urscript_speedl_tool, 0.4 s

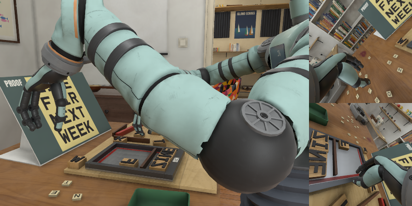R -29 230 763, 0 100 1, -90 0 -44, 14, tips 13 26 104, 18 52 105, 3 52 106. L -196 112 419, 0 100 0, 96 0 -29, 34, tips 12 -16 105, 18 -63 105, 3 -63 105. Base. Camera 313, 0 17 99, 100 0 0

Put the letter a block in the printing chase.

speedl(in_tool([-0.106, -0.029, 0.004, -0.01, 0.00, -0.68]), a=5) # right
rq_move(210) # right
set_thumb([0.000, 0.000, 0.000]) # right
set_index([0.000, 0.000, 0.000]) # right
set_middle([0.000, 0.000, 0.000]) # right
speedl(in_tool([0.001, 0.000, 0.000, 0.00, 0.00, 0.00]), a=5) # left
rq_move(145) # left
set_thumb([0.000, 0.000, 0.000]) # left
set_index([0.000, 0.000, 0.000]) # left
set_middle([0.000, 0.000, 0.000]) # left
set_base([0.000, 0.000, 0.000])
